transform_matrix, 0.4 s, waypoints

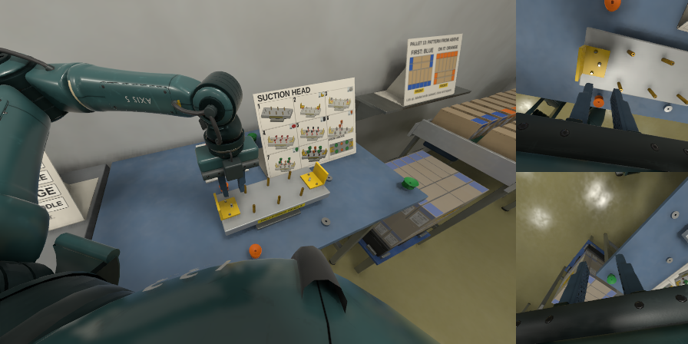R 390 -381 1152, 0 0 -100, 0 100 0, 40. L 335 142 1022, 0 0 -100, 59 -80 0, 28. Base. Head 15 46. Camera 107 21 1339, 67 18 -72, 26 -97 0
right matrix: -1.000 0.001 -0.001 0.390 0.001 1.000 -0.001 -0.381 0.001 -0.001 -1.000 1.152; gripper: 0.040
left matrix: 0.804 0.594 -0.004 0.335 0.594 -0.804 0.001 0.142 -0.002 -0.003 -1.000 1.022; gripper: 0.028
base: 0.000 0.000 0.000
head: 0.262 0.803

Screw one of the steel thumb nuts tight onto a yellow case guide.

right matrix: -1.000 0.001 -0.001 0.390 0.001 1.000 0.000 -0.381 0.001 0.000 -1.000 1.152
left matrix: 0.823 0.568 -0.002 0.374 0.568 -0.823 0.002 0.002 -0.001 -0.003 -1.000 0.984; gripper: 0.040
